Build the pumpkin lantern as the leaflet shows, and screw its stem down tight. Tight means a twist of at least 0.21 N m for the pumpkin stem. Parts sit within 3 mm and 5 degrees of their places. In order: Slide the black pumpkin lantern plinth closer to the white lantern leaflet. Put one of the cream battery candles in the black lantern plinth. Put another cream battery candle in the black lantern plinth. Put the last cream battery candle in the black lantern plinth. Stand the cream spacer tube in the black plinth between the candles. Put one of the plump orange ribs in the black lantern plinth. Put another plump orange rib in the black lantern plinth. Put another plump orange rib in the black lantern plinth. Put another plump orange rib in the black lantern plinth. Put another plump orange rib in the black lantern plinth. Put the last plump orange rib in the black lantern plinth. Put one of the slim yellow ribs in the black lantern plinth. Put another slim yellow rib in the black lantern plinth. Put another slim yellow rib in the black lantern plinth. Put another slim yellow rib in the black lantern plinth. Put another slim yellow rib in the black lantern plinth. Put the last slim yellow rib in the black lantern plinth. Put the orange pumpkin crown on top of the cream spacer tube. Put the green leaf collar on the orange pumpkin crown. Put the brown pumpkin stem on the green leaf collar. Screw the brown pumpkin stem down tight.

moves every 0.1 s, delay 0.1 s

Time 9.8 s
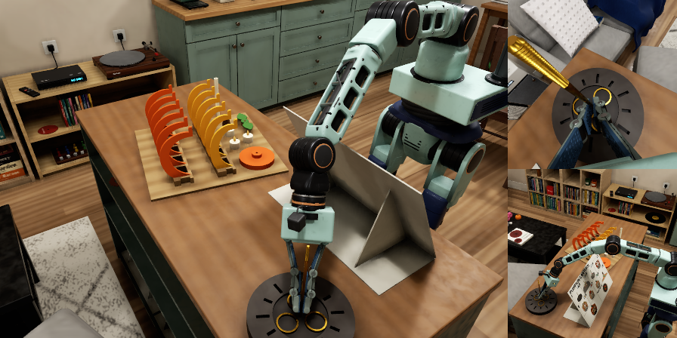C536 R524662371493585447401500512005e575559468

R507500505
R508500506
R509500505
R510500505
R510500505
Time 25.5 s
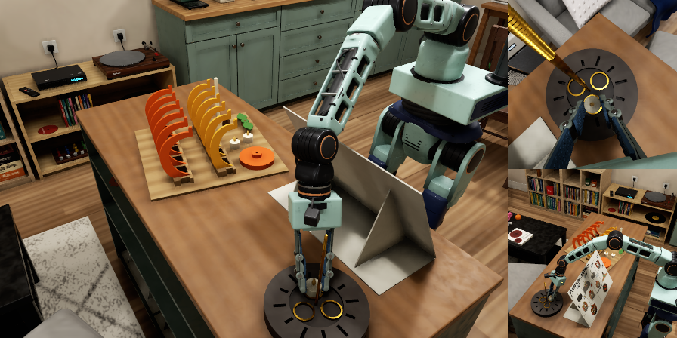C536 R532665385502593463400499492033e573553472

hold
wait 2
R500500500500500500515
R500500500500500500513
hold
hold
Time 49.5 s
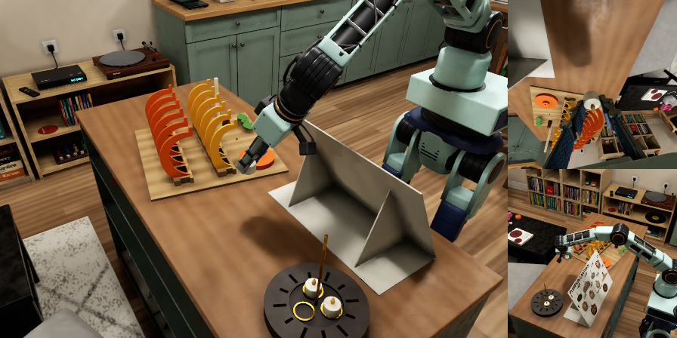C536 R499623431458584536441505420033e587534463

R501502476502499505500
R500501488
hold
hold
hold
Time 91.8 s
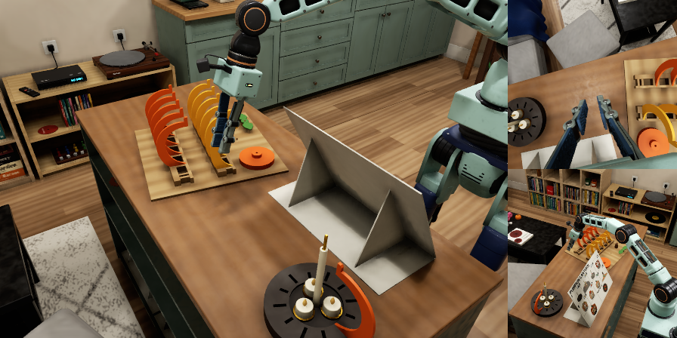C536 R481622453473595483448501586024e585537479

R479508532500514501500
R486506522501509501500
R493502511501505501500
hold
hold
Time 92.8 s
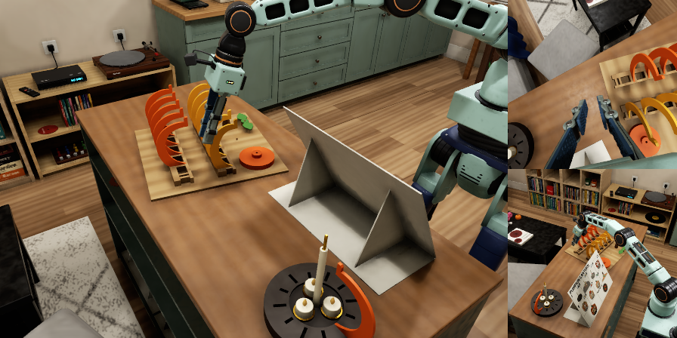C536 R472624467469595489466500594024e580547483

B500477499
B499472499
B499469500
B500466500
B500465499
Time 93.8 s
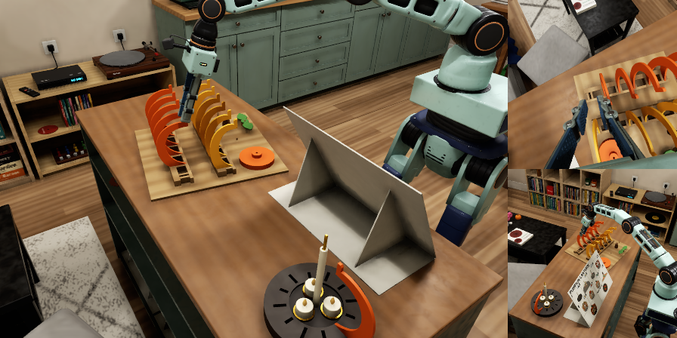C536 R454625495470595489466500594024e563547510

B500479499
B500484500
B500490500
hold
hold
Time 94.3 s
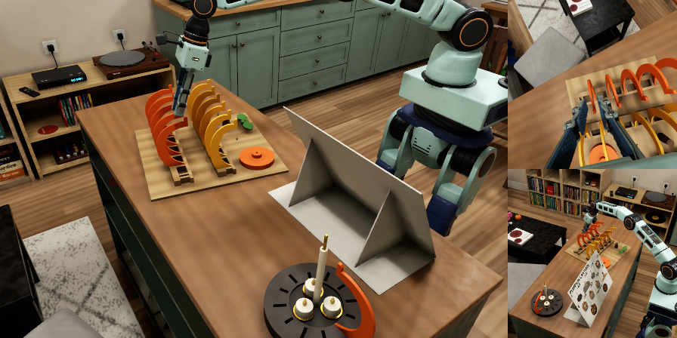C536 R449625503470595489466500594024e557547519

hold
hold
hold
hold
hold
R498508499
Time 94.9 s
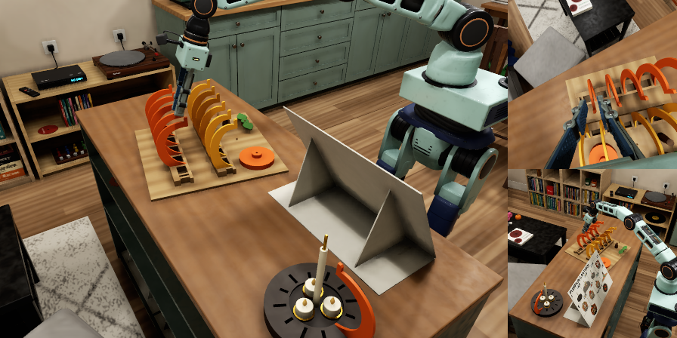C536 R449625503469595489466500594024e557547519

R496517497
R494526496501500500500
R493528497
R495525498
R496517499
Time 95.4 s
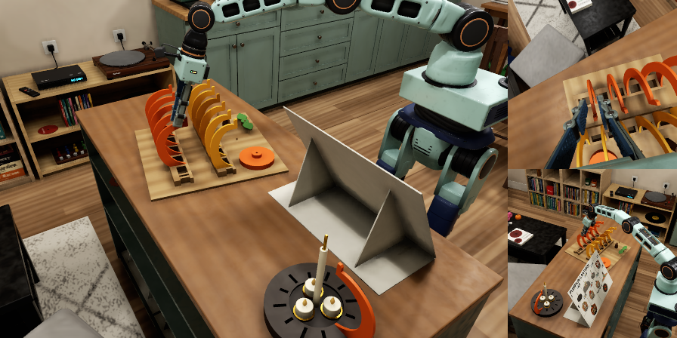C536 R447634501470595490466499594024e555555517

R498508499500499501500
hold
hold
R500500500500500500476
hold
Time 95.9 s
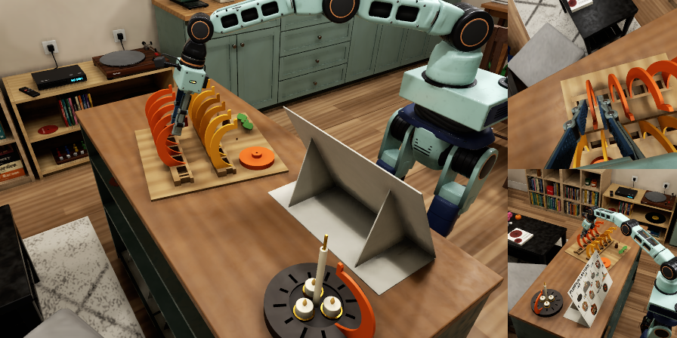C536 R446639501469595490465499594024e554559517

hold
hold
hold
hold
hold
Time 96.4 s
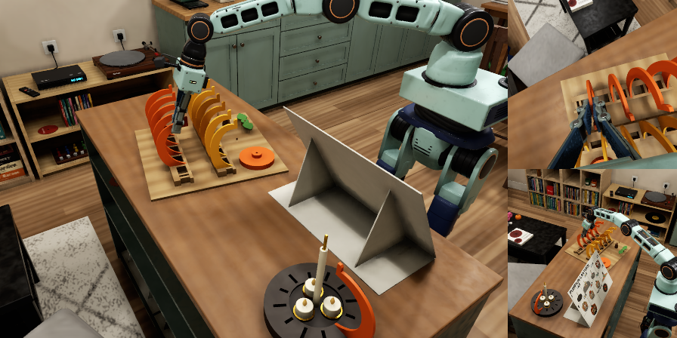C536 R446639501469595490465499594005e554559517

hold
R500493500
R500486500
R501481500
R502481498
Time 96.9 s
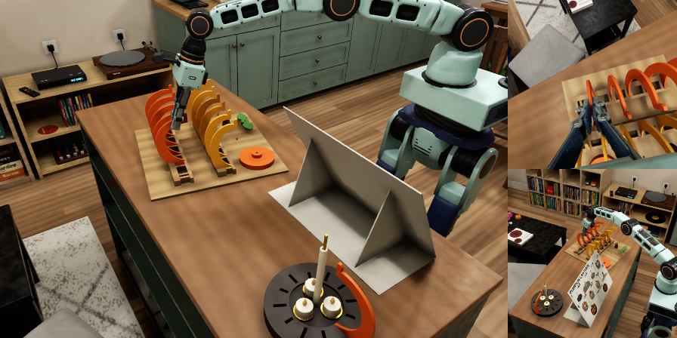C536 R446635501469595490465499594005e554558517

R505483489500499500500
R510488478500497501500
R516489465499495501500
R522488456499493501500
R524490450499492501500
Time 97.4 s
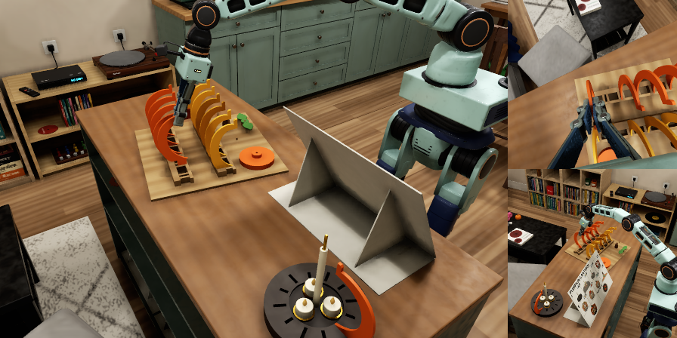C536 R451627490468594487460499592005e558546514

R525492448499491501500
R525494447499491501500
R526495446499492500500
R526496446499492500500
R525497446498491501500
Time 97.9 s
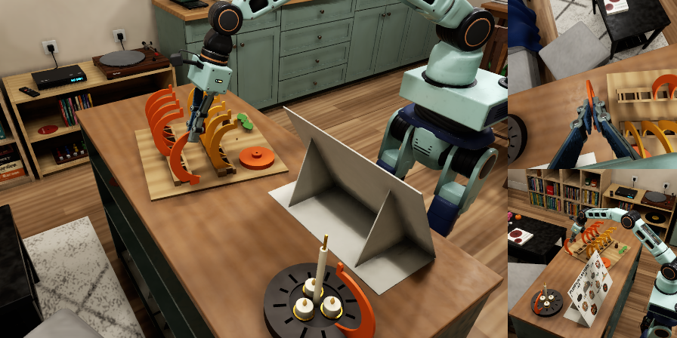C536 R465624461469593481446500584005e565534504

R525497447498491501500
R525497447498491501500
R526498446498492501500
R526499447498492501500
R524498449499492501500
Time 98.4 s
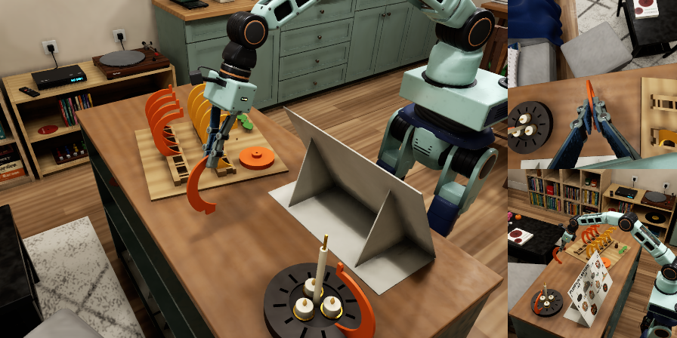C536 R479623432471592473434501575005e571530494

R522498454499492501500
R517499465499494500500
R511500477499496500500
R505500488
hold
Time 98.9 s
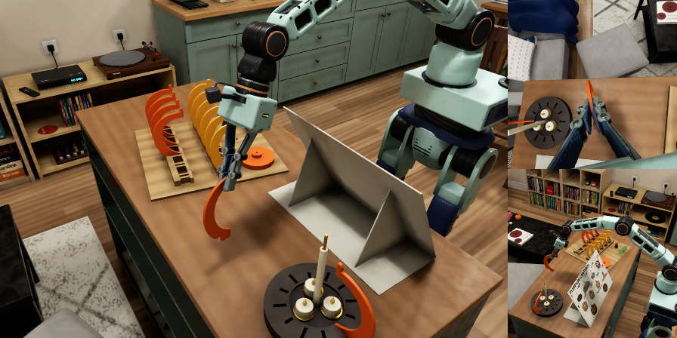C536 R488622413473591469426501567005e574532485

R500499500499500500500
hold
hold
B500501500
B500505500
B500513500
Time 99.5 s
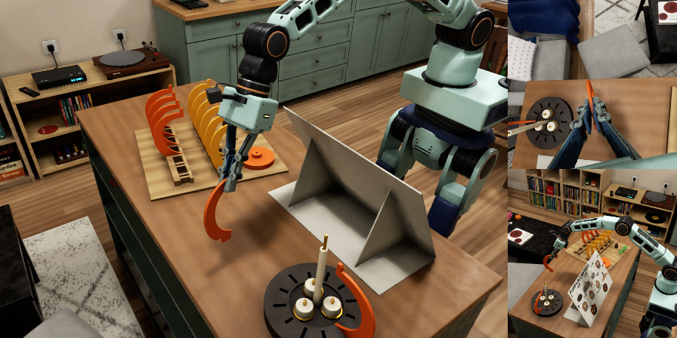C536 R488622412473591468426501567005e574532485

B501521500
B501526500
B501527500
B500523501
B500515501
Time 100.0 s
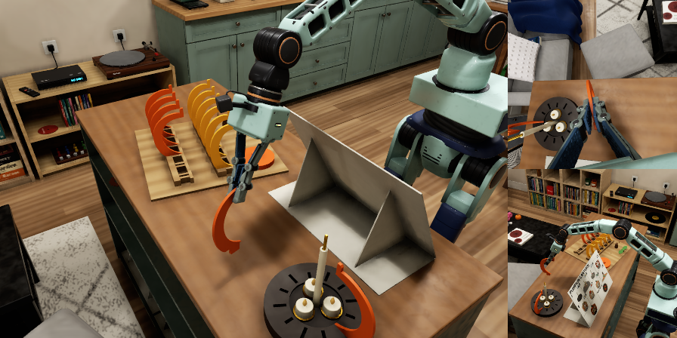C536 R494622403473591468426501567005e580532476

hold
hold
R500500499 B500500500
R507501489500498500500
R515502477500496500500
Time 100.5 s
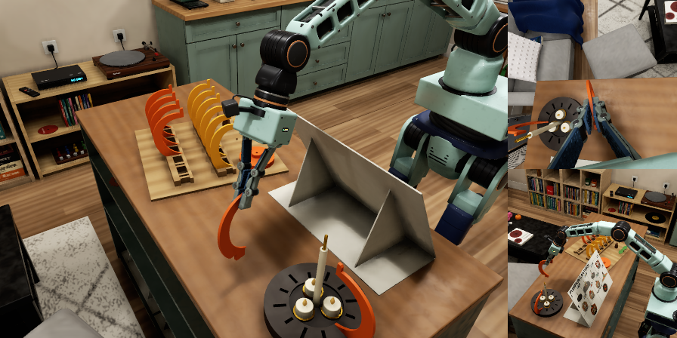C536 R496622400473591468426502567005e582532472

R522504464501493500500
R528505455501491499500
R534508448501490499500
R534509449501490500500
R535512453502490499500
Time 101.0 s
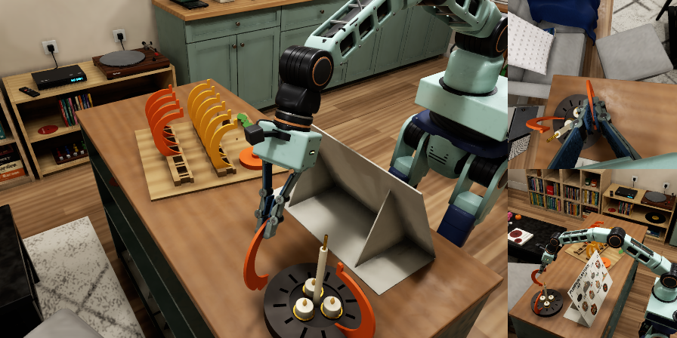C536 R509624379479592467418501557005e585538462

R533515462503491498500
R526516475504493499500
R518513485504495499500
R509507494
R503503499
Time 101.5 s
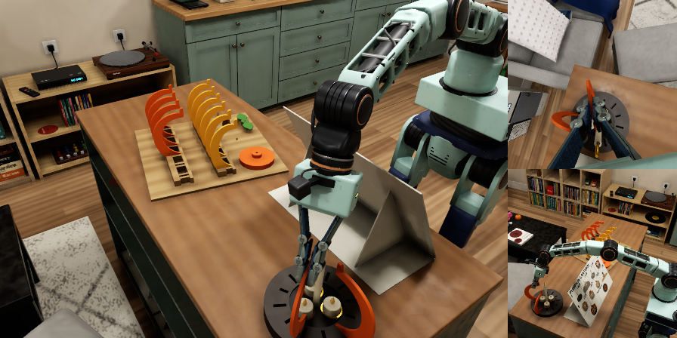C536 R524632362485594470410500544005e590551449

hold
hold
R500501498
R500502497501500501500
hold
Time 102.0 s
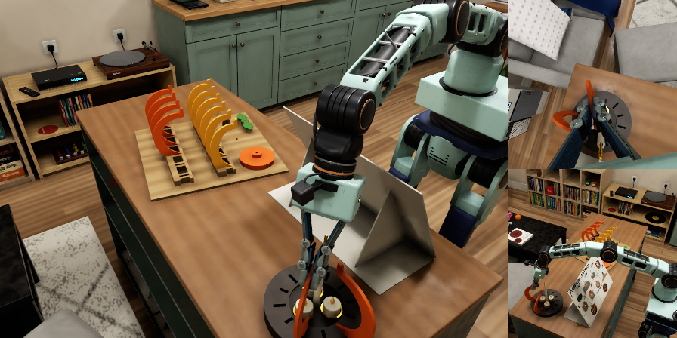C536 R525632361486594470410500543005e590552449

hold
hold
hold
R499501500
hold
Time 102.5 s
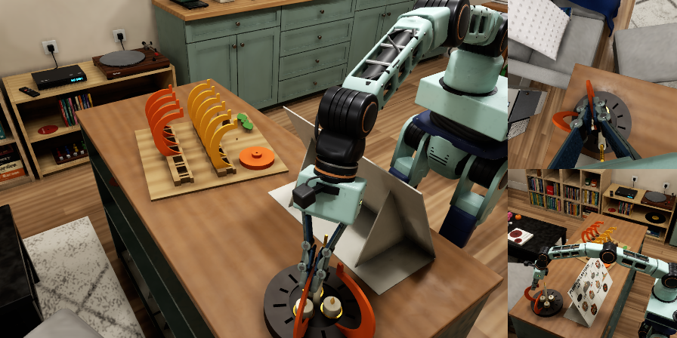C536 R525633361485595471410499543005e590553448

R500502500
R500502500
R500502500
R500502500
R500504500
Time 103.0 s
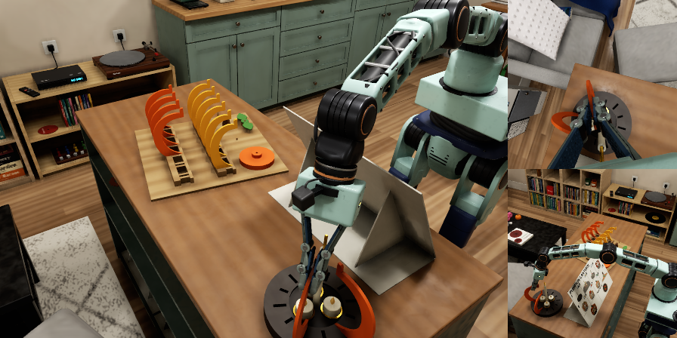C536 R525634361485595471410499543005e590554448

R500505500
R500506500
R500505500
R500506500
R500505500
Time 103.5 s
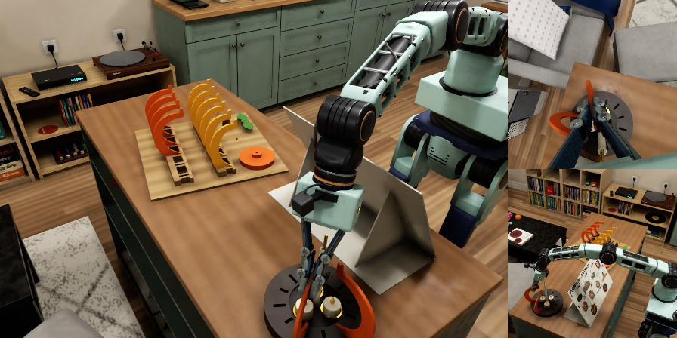C536 R525637361485595471410499543005e590554448

R500504500
R500503500
R499503500
R500503500
R500503500
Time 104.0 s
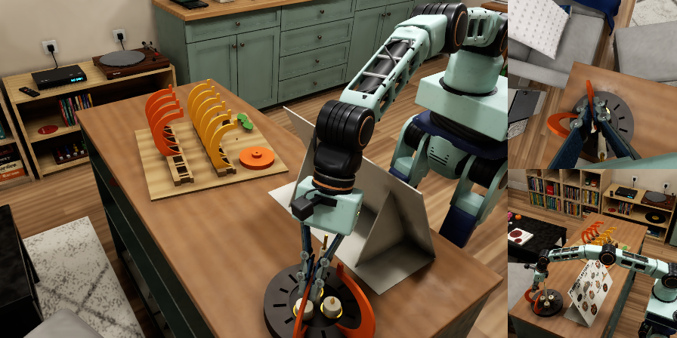C536 R525638360485595471410499543005e590556447

R500504500
R500505500
R500501500
hold
hold
hold
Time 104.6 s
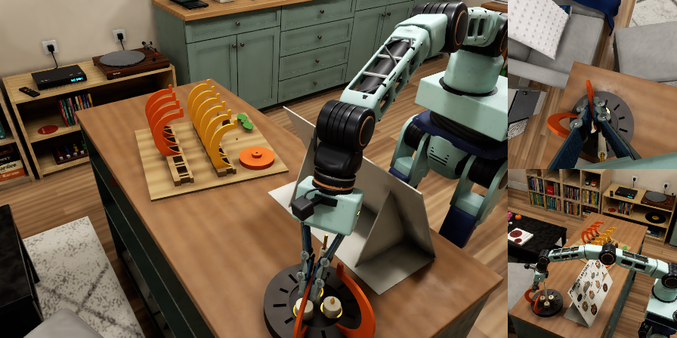C536 R525638360485595471410499543005e590555447

hold
hold
R500501500500500500514
R499501500500500500511
R499500500
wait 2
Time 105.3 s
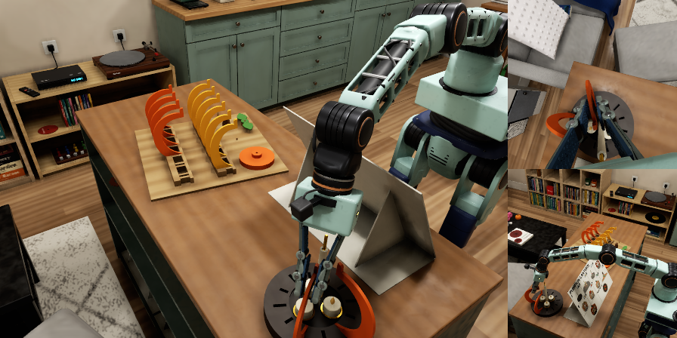C536 R524639361485595471410499543017e590556447

hold
hold
R501491501
R501481503
R498474506500502500500
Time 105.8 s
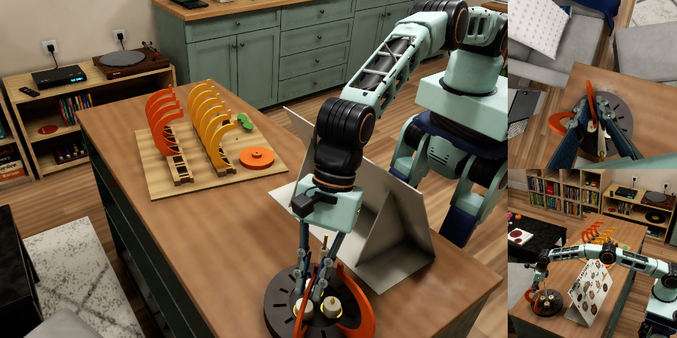C536 R525636361485594471410499543017e590554448

R494474509499504500507
R489475513499506499500
R485476518500507499500
R482480525500508499500
R480483534500508500500
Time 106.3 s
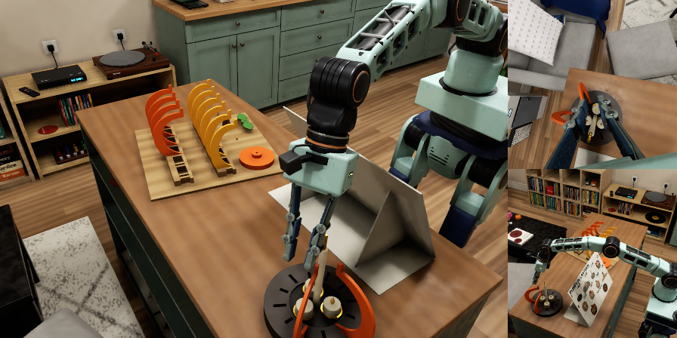C536 R519622368483594471414500552024e590545452

R477487544500509500500
R475491550500509500500
R474496553500508499500
R473498554500508499500
R473499556501508500500
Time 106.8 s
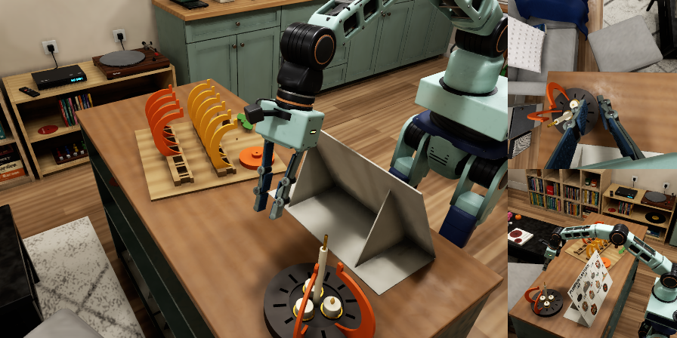C536 R506617393479594474424501565024e587531465

R473501556501507500500
R475502554501507500500
R473503554500508500500
R473503555500508500500
R473504556501507500500
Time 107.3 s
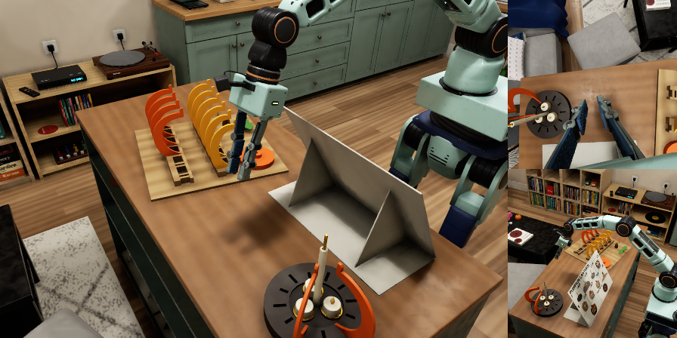C536 R492618423475594478434501575024e583526479

R474504555501507500500
R473504555501508500500
R473504554500508500500
R472505555500508500500
R473506555500508500500
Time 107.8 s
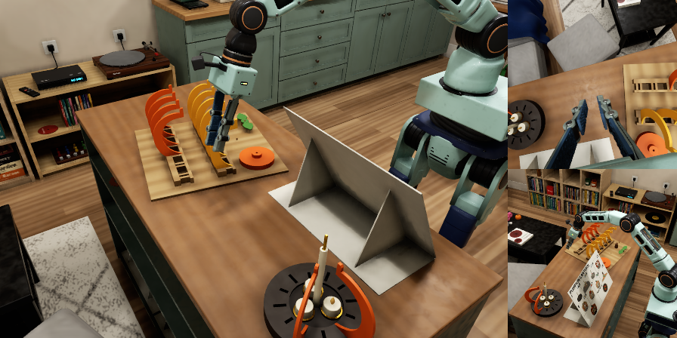C536 R478620453473594482445500584024e577527491

R473505554500508500500
R473505555501508500500
R473505554501508500500
R474506552500508500500
R476505547500507501500
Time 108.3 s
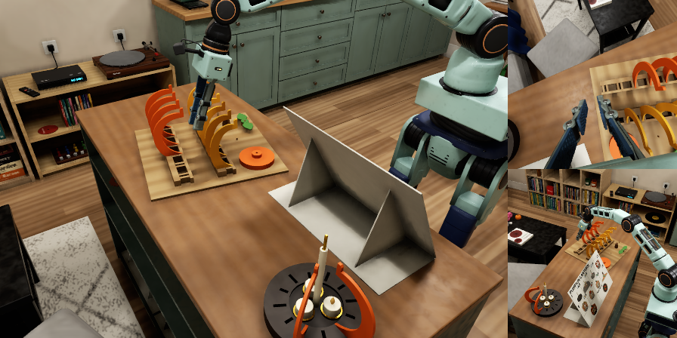C536 R463623483471595487459500591024e569537503

R482504536500506501500
R488502523500504500500
R494501511
R498501504
hold
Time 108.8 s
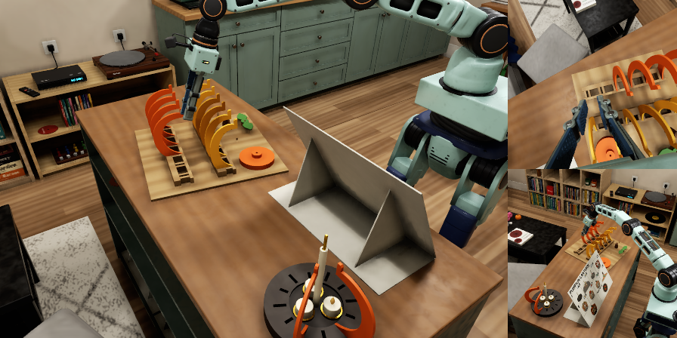C536 R456625497470595488465501594024e564549509

hold
hold
B500496500
B500488500
B499480500
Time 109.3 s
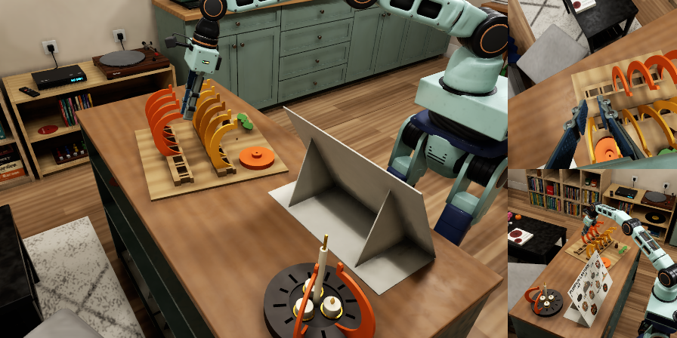C536 R456625498470595489465500594024e564549510

B499473500
B499470500
B499469500
B499471500
B499474500
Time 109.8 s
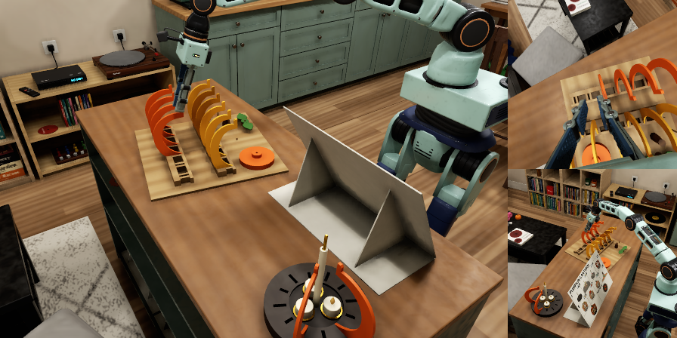C536 R448625511470595489465500594024e557548521

B499481500
B500489500
hold
hold
hold
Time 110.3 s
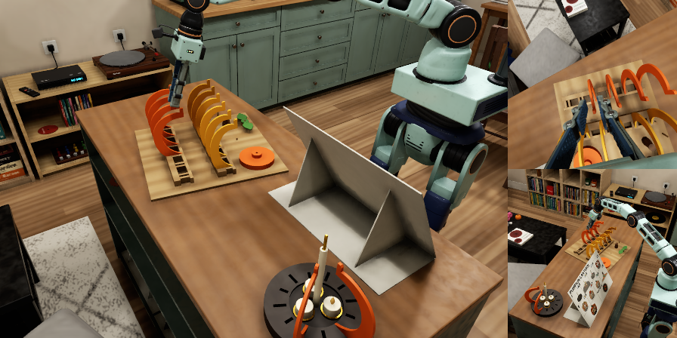C536 R444625517470595488465500594024e552549529

hold
hold
hold
R498508499
R496517498501500501500
R494526497
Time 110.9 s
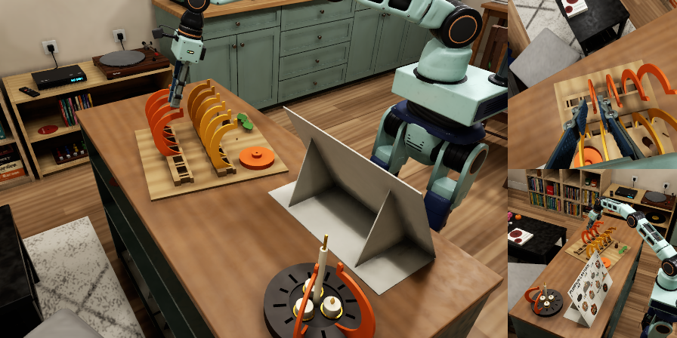C536 R444626516470595489465500594024e552550528

R494528497
R495524499
R496518500
R498509500
hold
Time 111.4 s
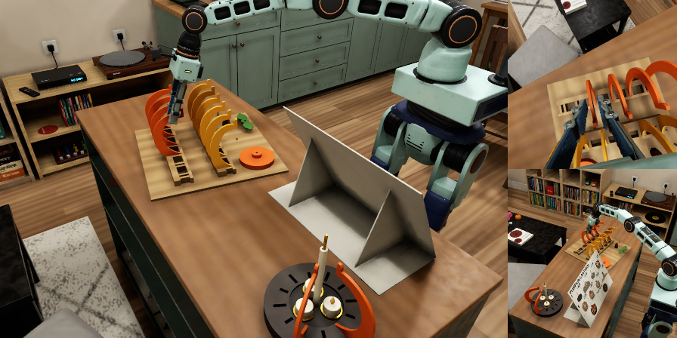C536 R441638515469595489465499594024e550560527

hold
R500499500500500500476
R500500500
hold
hold
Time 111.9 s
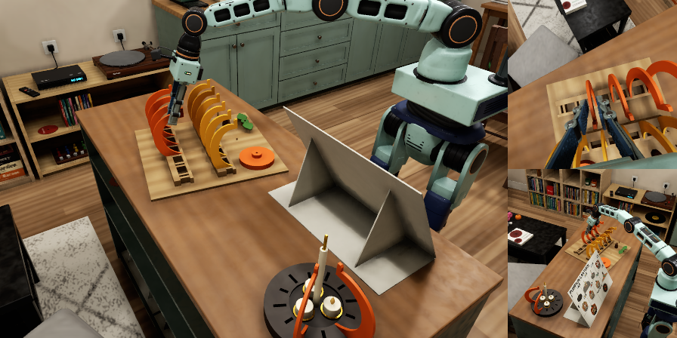C536 R441639515469595489465499594015e550560527

hold
hold
hold
hold
R500493500
R500486500
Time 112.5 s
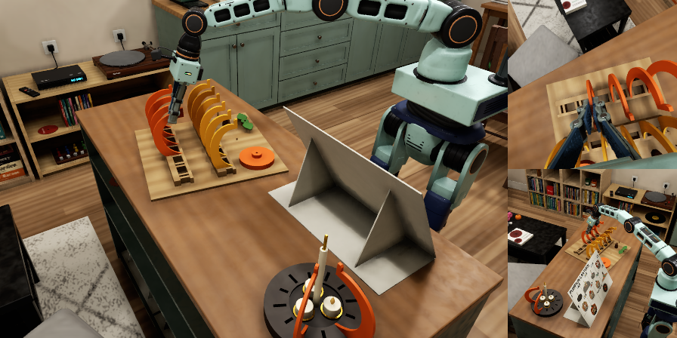C536 R441639515469595489465499594005e550560527

R500481500
R501481498
R505484491500501500500
R510488481500502500500
R515489468501502500500
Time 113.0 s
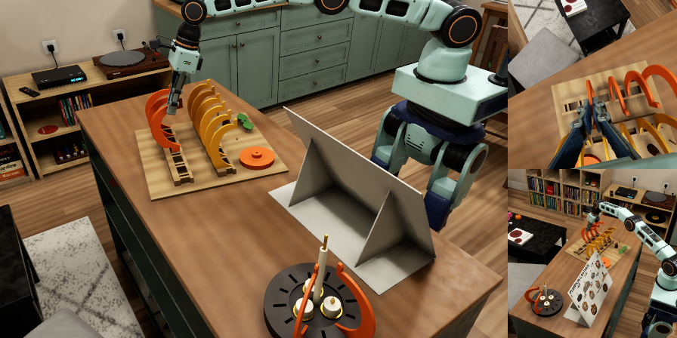C536 R442631514469595489466499594005e551555527

R520490458501503500500
R524492452500504500500
R525494451500503499500
R526495448500503499500
R526497448500504499500
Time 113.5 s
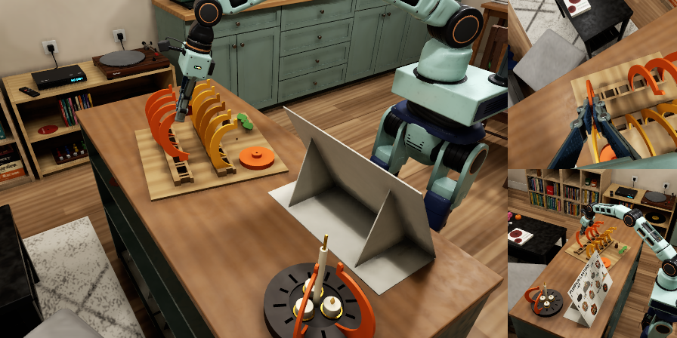C536 R453626492468594492471499596005e558538514

R526498448500504499500
R525498449500503499500
R525499449500503499500
R525499450500503500500
R525499452500503500500
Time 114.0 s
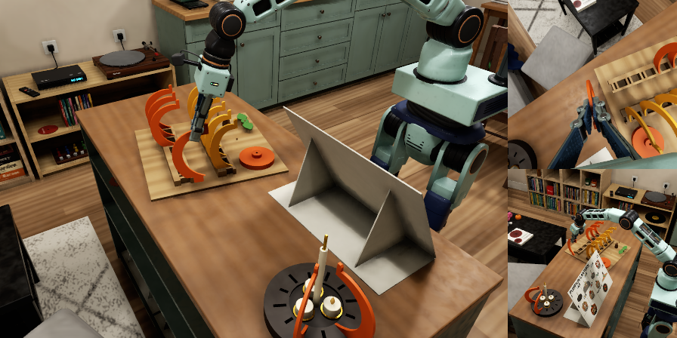C536 R466625464468595494478499597005e566532498

R522499456499503500500
R516500468
R511501479500501500500
R505500490
hold
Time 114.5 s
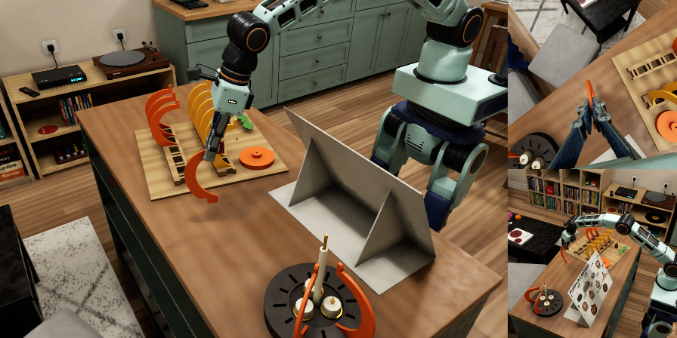C536 R476624444468595495482499598005e573532487

hold
hold
B500501500
B500504500
B500510500
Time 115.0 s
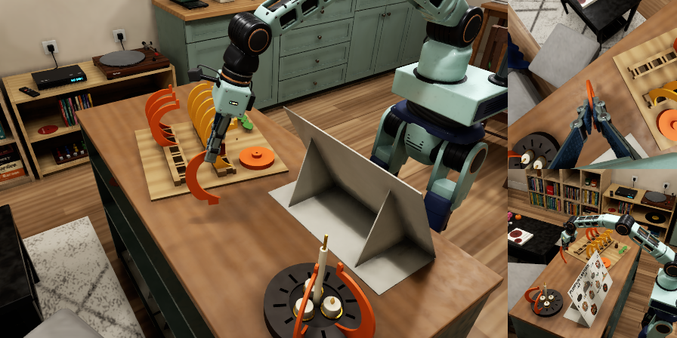C536 R477624443468595495482499598005e573532487

B500518500
B501525500
B501529500
B501532500
B501533500
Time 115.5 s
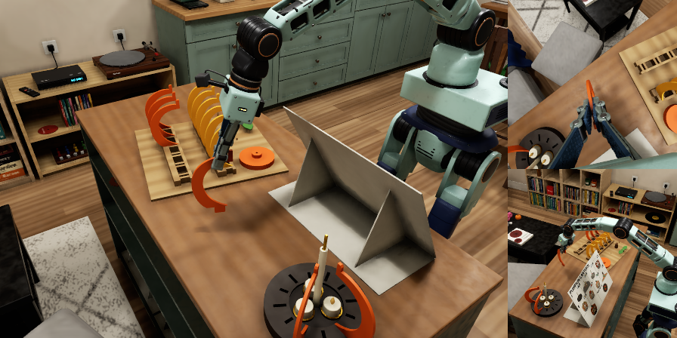C536 R482624434468595495482499598005e578532478

B501532500
B500529500
B500525500
B500519500
B501512500
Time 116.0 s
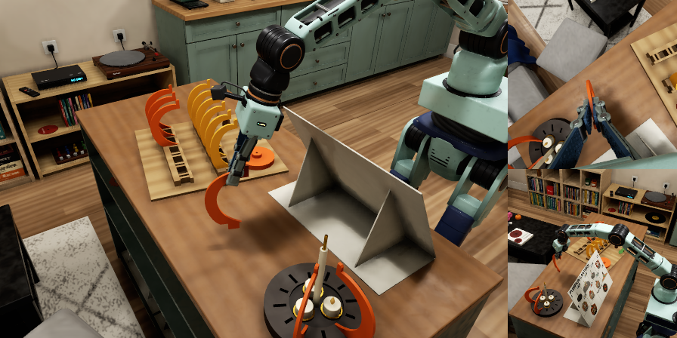C536 R491624420468595495482499598005e587532464

hold
hold
hold
hold
hold
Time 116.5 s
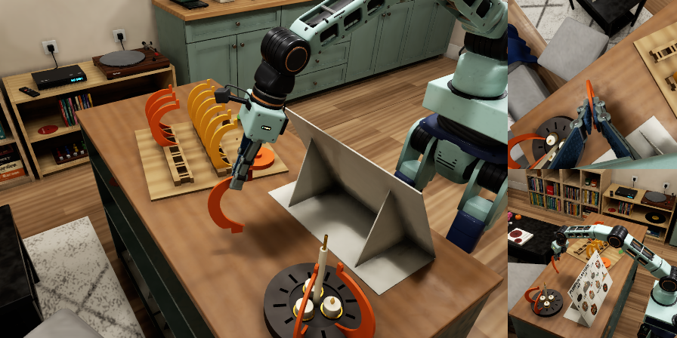C536 R492624418468595495482499598005e589532461

hold
hold
R506501489500501500500
R512501476
R519503462500502500500
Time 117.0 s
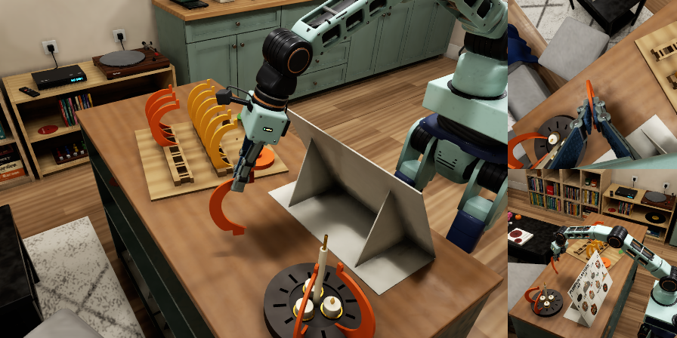C536 R494625415468595495483500599005e589532461

R524504453500504500500
R528506447500504500500
R528508446500503501500
R527511449500503500500
R525512453499503500500
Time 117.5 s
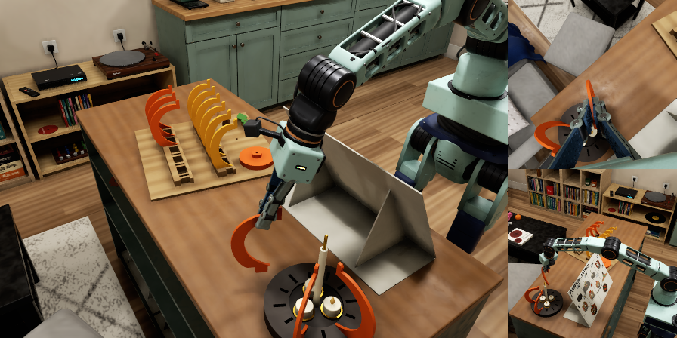C536 R507628388467594497489499599005e596540447

R518511464499503500500
R512508476
R505504489
R501501496
R500500500
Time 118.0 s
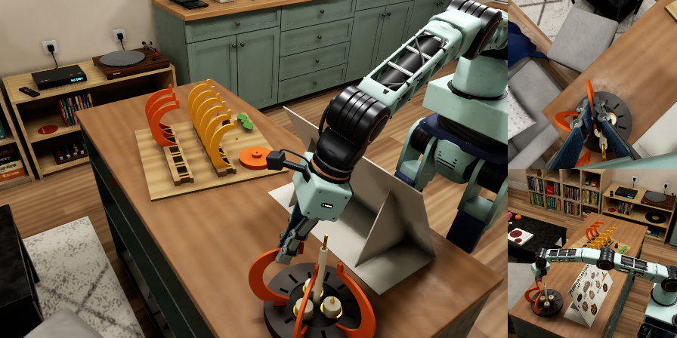C536 R515632374467594498492500600005e598553438

hold
hold
R501501501501500501500
R502502502
hold
